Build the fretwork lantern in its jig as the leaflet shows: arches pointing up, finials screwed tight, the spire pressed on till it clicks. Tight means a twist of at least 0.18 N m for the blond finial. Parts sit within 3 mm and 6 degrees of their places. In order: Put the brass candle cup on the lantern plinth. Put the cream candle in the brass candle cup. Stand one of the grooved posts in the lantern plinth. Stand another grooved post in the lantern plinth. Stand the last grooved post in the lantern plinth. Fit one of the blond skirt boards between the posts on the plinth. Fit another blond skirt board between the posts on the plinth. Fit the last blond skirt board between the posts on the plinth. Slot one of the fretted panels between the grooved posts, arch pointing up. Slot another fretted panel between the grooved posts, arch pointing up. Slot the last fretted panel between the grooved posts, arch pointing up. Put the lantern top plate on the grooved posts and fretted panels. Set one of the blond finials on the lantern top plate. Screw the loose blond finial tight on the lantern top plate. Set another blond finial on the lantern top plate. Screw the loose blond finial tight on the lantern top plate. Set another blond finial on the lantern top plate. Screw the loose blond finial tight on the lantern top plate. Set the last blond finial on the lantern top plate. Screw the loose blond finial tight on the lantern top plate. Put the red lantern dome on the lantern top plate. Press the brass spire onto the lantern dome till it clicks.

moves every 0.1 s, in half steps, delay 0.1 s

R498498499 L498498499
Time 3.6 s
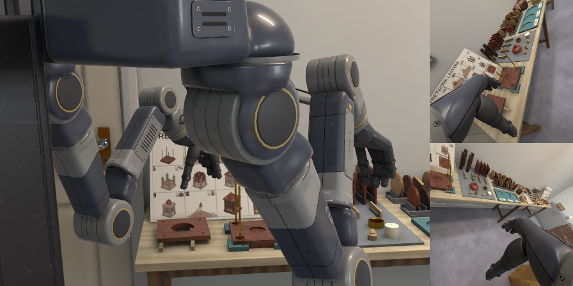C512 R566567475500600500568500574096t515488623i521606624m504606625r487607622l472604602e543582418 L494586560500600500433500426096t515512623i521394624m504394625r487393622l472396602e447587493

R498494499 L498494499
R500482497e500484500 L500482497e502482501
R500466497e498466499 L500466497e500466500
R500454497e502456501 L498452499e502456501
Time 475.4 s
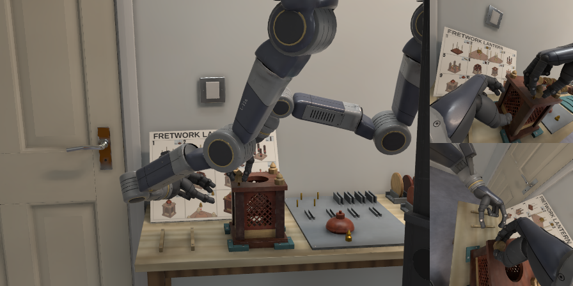C512 R518593589499600501415499553017t515529624i524560625m506563625r490543556l478542551e617564581 L498605592586549513503522402051t515486625i524420626m506420626r490460566l479461559e512558523

hold
hold
hold
hold
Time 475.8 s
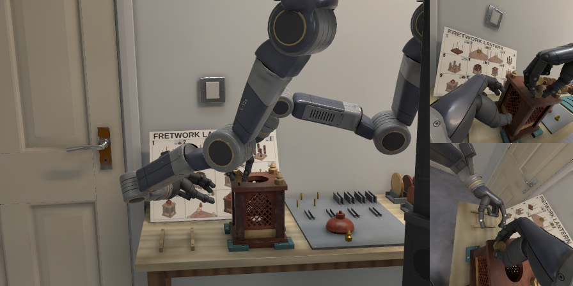C512 R518593589500600500415500553017t515529624i524560625m506563625r490543556l478542551e616564581 L498606593586549513503522402051t515486625i524420626m506420626r490460566l479461559e512558523

hold
R503500500
R503502503
R500502503
R497504500
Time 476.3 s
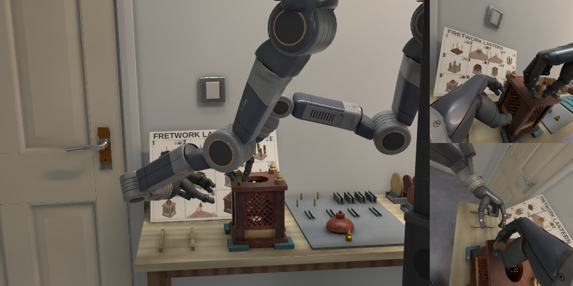C512 R518593589500600500415500553017t515529624i524560625m506563625r490543556l478542551e616564581 L498605592586549514503522402051t515486625i524420626m506420626r490460566l479461559e512558523

R498504496
R499504492
R502504491i499492497m499489495
R508504491
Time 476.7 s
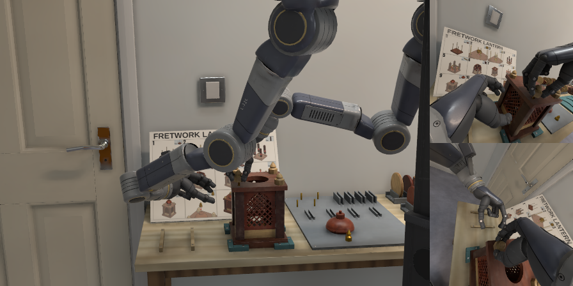C512 R517593589499600500415499553017t515529624i524560625m506563625r490543556l478542551e616564581 L498606593586549513503522402051t515486625i524420626m506420626r490460566l479461559e512558523

R511504493
R512500502
R510500506
R508500509
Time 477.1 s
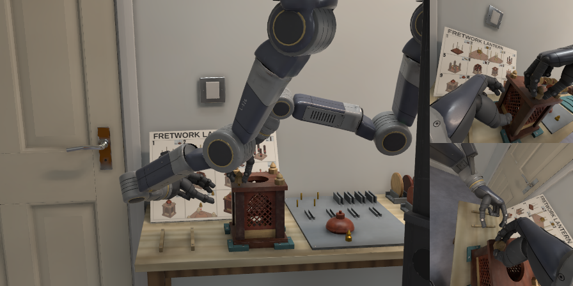C512 R519594588499600500415499553017t516530624i525560625m506563625r490543556l478542551e617565580 L498606592586549514503522402051t515486625i524420626m506420626r490460566l479461559e512558523

R502500510
R498500509501502498500
R495498506
R495498503
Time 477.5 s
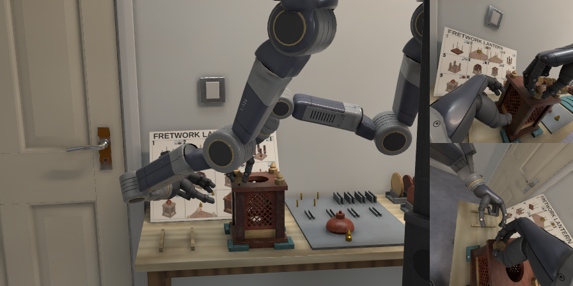C512 R518594589500600500415500553017t517529624i525560625m506562625r490543556l478542551e616564581 L498605592586549514503522402051t515486625i524420626m506420626r490460566l479461559e512558523

R498498499
R501498496
R504500498
R507500501t499519494i498492498m500491496
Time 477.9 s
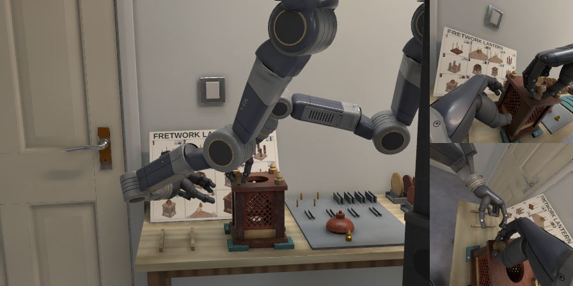C512 R518594588500600501415500553017t517529624i524560625m506562625r490543556l478542551e616564581 L498606593586549513503522402051t515486625i524420626m506420626r490460566l479461559e512558523

R507502501
hold
R504502501
hold
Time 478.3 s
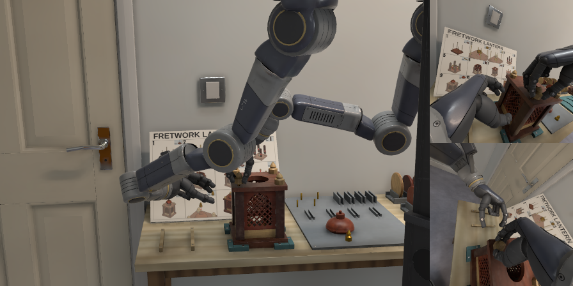C512 R518594588500600501415500553017t516529624i524560625m506562625r490543556l478542551e617564581 L498605592586549514503522402051t515486625i524420626m506420626r490460566l479461559e512558523

hold
hold
R504500501500512500500t499520494i498491497m500490496
R504500501500522500500t499520493
R503500500500528500500m500489495
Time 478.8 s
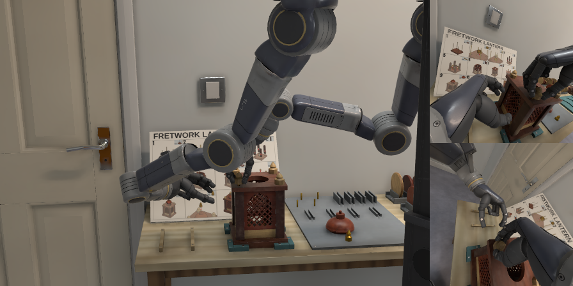C512 R518594588500600500418500558017t516529624i524560625m506563625r490543556l478542551e615564580 L498606592586549514503522402051t515486625i524420626m506420626r490460566l479461559e512558523

R503500500499532502500
R503500500499550502500
R503498500500570500500
R503498500501580498500
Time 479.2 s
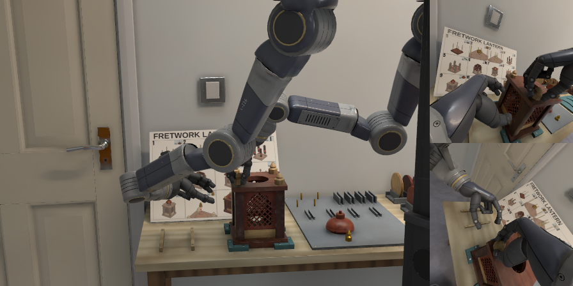C512 R518595589500600500441500581017t516529624i524560625m507563625r490543556l478542551e609563578 L498606592586549513503522402051t515486625i524420626m506420626r490460566l479461559e512558523

R503498500501582498500
R504498498500582500500
R504498498500582500500
R504498498500582500500e427456481
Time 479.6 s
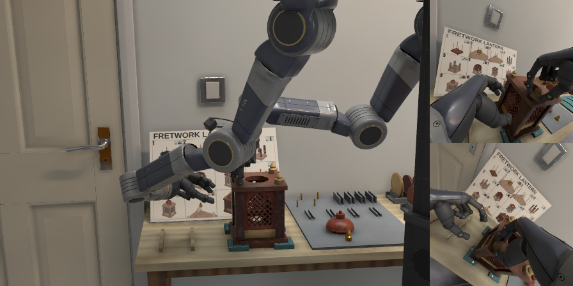C512 R518595589500600500499500600017t515530624i524560625m507563625r490543556l478542551e593556574 L498606592586549513503522402051t515486625i524420626m506420626r490460566l479461559e512558523

R504496498500580500500
R503496500500570500500
R503498497500556500500
R503500497500532500500
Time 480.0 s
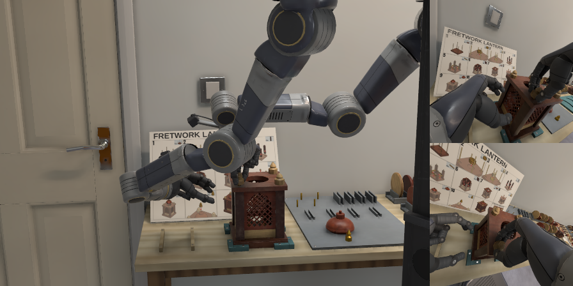C512 R518594589500600500552500585017t515530624i524560625m507563625r490543556l478542551e581547570 L498606592586549513503522402051t515486625i524420626m506420626r490460566l479461559e512558523

hold
R504498498
hold
hold
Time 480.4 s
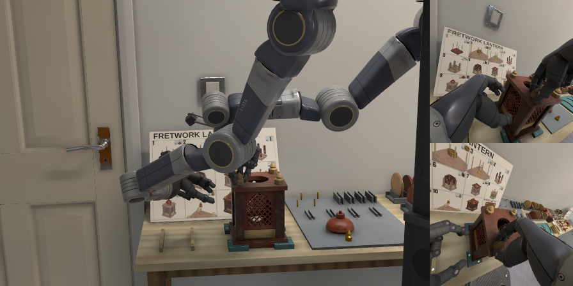C512 R518594589501600500560500580017t515530624i524560625m507563625r490543556l478542551e579546569 L498606593586549513503522402051t515486625i524420626m506420626r490460566l479461559e512558523

Rt500515496i498493498m499491496
R501498498499494502500t500505499i499498499m500497499
R501498498499470502500t500499500i500501500m500501500
R503498500500442503500t500498500i500502500m500502500
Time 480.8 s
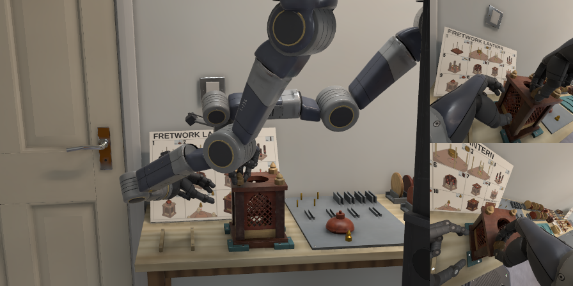C512 R518594589500600500557500582018t515529624i524561626m507564625r490543556l478542551e581547570 L498606592586549513503522402051t515486625i524420626m506420626r490460566l479461559e512558523

R503498500502416501500t500497500i500503500m500503500
R503500500500398500500t500496500i500504500m500504500
R504500501500390500500t500494500i500509500m500505500r500498503l500498504
R506500500500390500500t500496500i500507500r500497504l500499503e595540533
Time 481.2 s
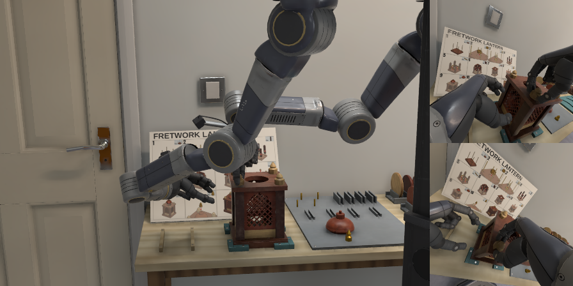C512 R518594589500600500495500600026t515525624i524565626m507568625r490543556l478542551e599559576 L498606592586549514503522402051t515486625i524420626m506420626r490460566l479461559e512558523

R504500498500390500500r500500505l501498505
R503500497499390502500r500499503l501500503
R501498498500392503500r500500502l500500503
R501498498500394503500r500500502l500500502
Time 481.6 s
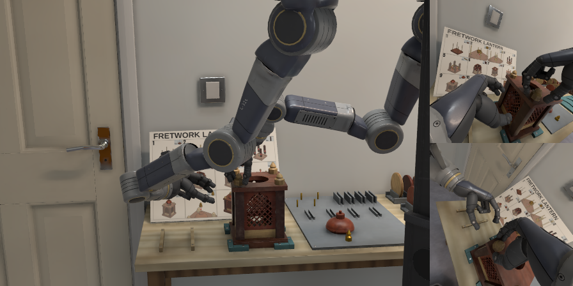C512 R518594588501600499423501563034t515522624i524571626m507571625r490541562l479540556e616564580 L498606592586549514503522402051t515486625i524420626m506420626r490460566l479461559e512558523

R502500501500394500500r500501503e525490539
R502500501500396500500r500500502l500500501
R502500504499394502500r500500502l500500501
R503500503497390500500
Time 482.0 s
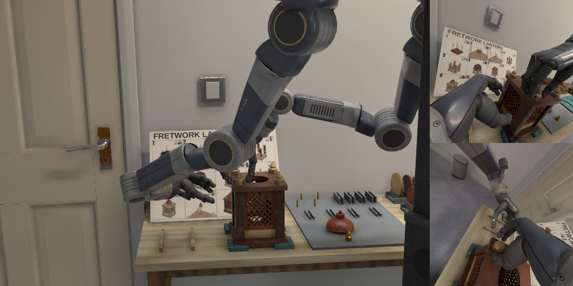C512 R518595588501600501401501490034t515522624i524571626m507571625r490541564l478540558e618560590 L498606592586549514503522402051t515486625i524420626m506420626r490460566l479461559e512558523

R503498503497390500500r500499501
R501498498498390499500r500499501
R501496498498390499500l501499501
R501494498497390500500
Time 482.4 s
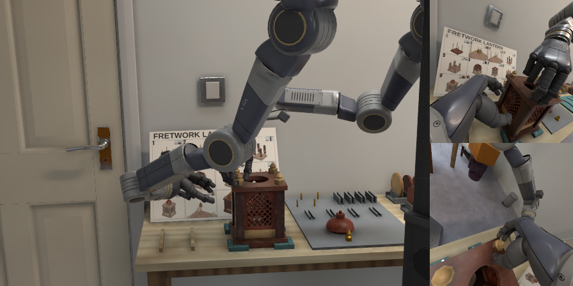C512 R518595589501600501441501420034t515522624i524571626m507571625r490540566l478540559e604547601 L498606593586549513503522402051t515486625i524420626m506420626r490460566l479461559e512558523

R500494497497404500500
R500496497499422502500
R503496500500452500500
R506496500500482500500
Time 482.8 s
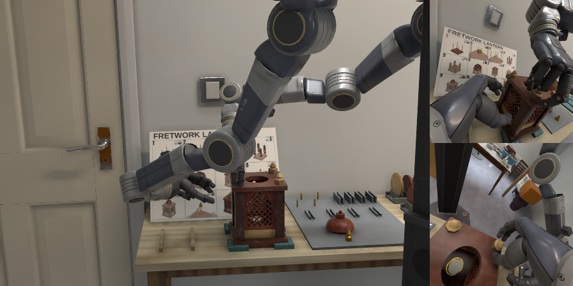C512 R518595589500600500502500400034t515522624i524571626m507571625r490540566l479539560e586534598 L498606592586549513503522402051t515486625i524420626m506420626r490460566l479461559e512558523

R506498500
hold
Rt500502501i500496500m500497500
Rt500504501i500494500m500495500
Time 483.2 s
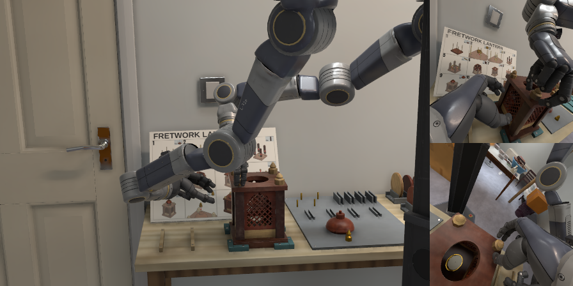C512 R518595589500600500506500400034t515522624i524571626m507571625r490540566l479539560e586534598 L498606592586549513503522402051t515486625i524420626m506420626r490460566l479461559e512558523

R504498498t500504500i500494500m500495500
Rt500506500i500494500m500495500
R506496500t500506500i500494500m500495500
Rt500505500m500495500
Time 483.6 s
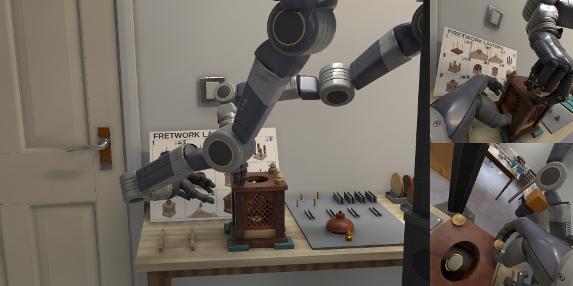C512 R518594589500600500505500400022t515527625i524564626m507565625r490540566l479539560e586534598 L498606592586549514503522402051t515486625i524420626m506420626r490460566l479461559e512558523

R506498500500502500500t500500499i499499499m500495500
R506500500500520500500t501505498i499495498m500498499
R504500501500542500500t501514496i498491497m499495497r500500498l500501498
R504500501500562500500t503522494i498488497m499492496r500500497l501500497e564544520
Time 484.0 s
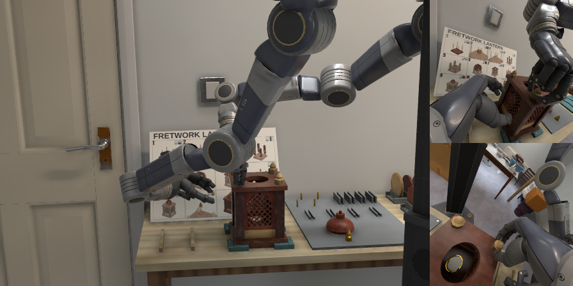C512 R518594588500600500495500400020t514528624i524563626m507562626r490540566l479539560e591538600 L498606592586549514503522402051t515486625i524420626m506420626r490460566l479461559e512558523

R504498501500576500500t503524493i498487497m499490496r500500497l501500497
R503498500500580500500i498487496r500500497l501500497
R504500498500582500500t504522493i498486495r500500497
R504500498502582501500r500500497l500500498
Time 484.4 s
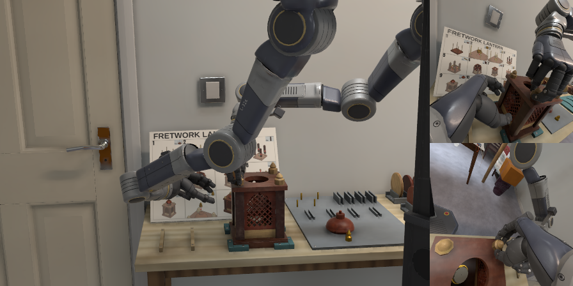C512 R518594589501600500443500418017t513530624i525563626m506562625r490540562l479539556e607550600 L498606593586549513503522402051t515486625i524420626m506420626r490460566l479461559e512558523

R503500497500582500500r500500497l500500498
R503498497500582500500
R503500497500582500500r500501497l500501498
R503500497500582500500
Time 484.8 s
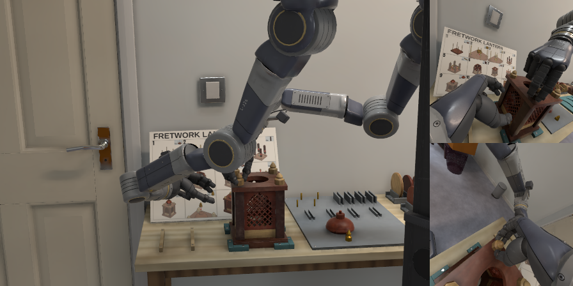C512 R518594589500600500406500467017t513530624i525562626m506561625r491540559l479539553e618559592 L498606592586549513503522402051t515486625i524420626m506420626r490460566l479461559e512558523

R503500497500582500500
R501500496500582500500t506522493r499501499l500501499
R501500496501582498500
R501500496501582498500
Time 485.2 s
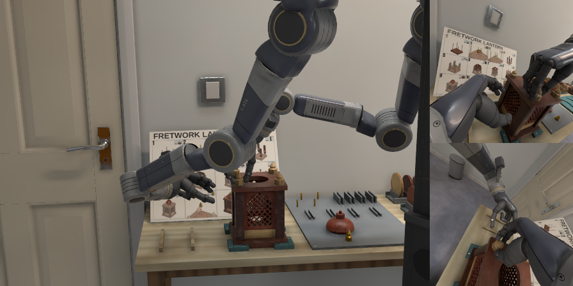C512 R518594589500600499404500528017t513530624i525562626m506561625r490541557l478541552e619564583 L498605592586549513503522402051t515486625i524420626m506420626r490460566l479461559e512558523

R501500496501582498500i497487496r500502499l500501499
R500500497501582498500e450486494
R500500497501582498500
R500500497501584498500
